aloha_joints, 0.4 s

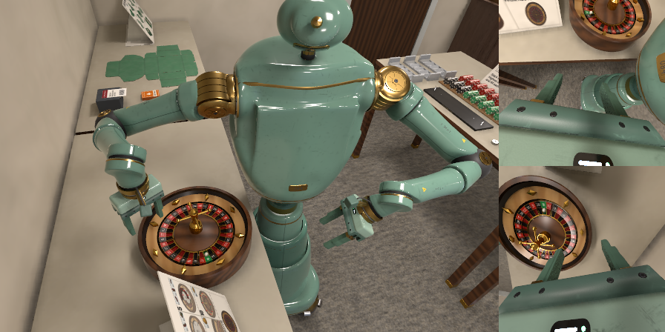R joints -24 67 38 131 134 -141 44, 268 -438 1085, 0 0 -100, 61 -79 0, 70. L joints 55 47 -74 127 98 -66 -10, 309 44 1022, -9 -65 -75, -99 15 0, 70. Torso joints 427. Base. Camera 793 -250 1754, -72 11 -68, 12 99 3
[0.968, 0.828, -1.298, 2.218, 1.714, -1.157, -0.177, 0.64, -0.425, 1.167, 0.663, 2.294, 2.346, -2.463, 0.772, 0.64, 0.427, 0.000, 0.000, 0.000]

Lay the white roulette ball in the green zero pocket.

[0.970, 0.828, -1.298, 2.219, 1.715, -1.159, -0.174, 0.64, -0.485, 1.169, 0.752, 2.262, 2.367, -2.467, 0.683, 0.64, 0.426, 0.000, 0.000, 0.000]
